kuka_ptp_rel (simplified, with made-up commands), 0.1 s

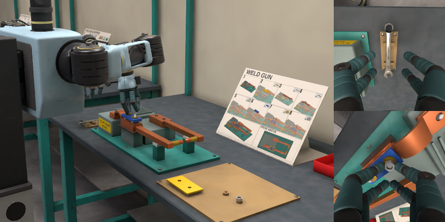R joints 92 -14 -101 64 -91 86 -143, 448 122 132, 11 -12 -99, 74 67 0, 14, tips 18 -15 131, 19 15 131, -19 8 129, -19 -8 129. L joints 107 79 -116 101 -91 79 106, 449 425 130, 3 3 -100, 11 99 3, 49, tips 19 33 131, 19 -32 131, -19 -32 131, -19 33 131. Torso joints 764. Base. Camera -524 -1290 611, 60 75 -27, 78 -63 1

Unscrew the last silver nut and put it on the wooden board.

R: PTP_REL {A1 0.04, A2 0.32, A3 0.06, A4 0.52, A5 -0.10, A6 -0.19, A7 0.07}
R: GRIP(0.0)
R: SET_thumb({thumb_x -0.6, thumb_y -0.6, thumb_z 0.9})
L: GRIP(49.4)
